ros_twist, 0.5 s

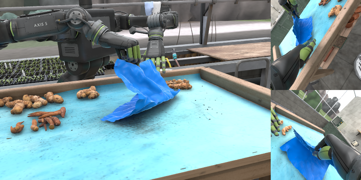R 489 -356 1015, 28 8 -96, 91 30 29, 0, tips 14 41 125, 16 52 126, 6 45 63, -10 43 56, -22 41 51. L 420 -94 937, -3 10 -99, -33 94 10, 29, tips 55 -104 74, 26 -142 99, 4 -154 102, -17 -143 100, -39 -123 85. Camera 843 -971 1181, -48 82 -31, 87 49 -5

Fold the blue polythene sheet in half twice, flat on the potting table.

right_twist: {linear: {x: -0.041, y: 0.040, z: -0.027}, angular: {x: -0.11, y: 0.34, z: 0.15}}
right_gripper: {position: 0.000}
right_thumb: {thumb_x: 0.000, thumb_y: 0.000, thumb_z: 0.000}
right_index: {index_x: 0.000, index_y: 0.000, index_z: 0.000}
right_middle: {middle_x: 0.000, middle_y: 0.000, middle_z: 0.000}
right_ring: {ring_x: 0.000, ring_y: 0.000, ring_z: 0.000}
right_little: {little_x: 0.000, little_y: 0.000, little_z: 0.000}
left_twist: {linear: {x: -0.051, y: 0.017, z: 0.000}, angular: {x: -0.01, y: -0.01, z: 0.13}}
left_gripper: {position: 0.029}
left_thumb: {thumb_x: 0.000, thumb_y: 0.000, thumb_z: 0.000}
left_index: {index_x: 0.000, index_y: 0.000, index_z: 0.000}
left_middle: {middle_x: 0.000, middle_y: 0.000, middle_z: 0.000}
left_ring: {ring_x: 0.000, ring_y: 0.000, ring_z: 0.000}
left_little: {little_x: 0.000, little_y: 0.000, little_z: 0.000}
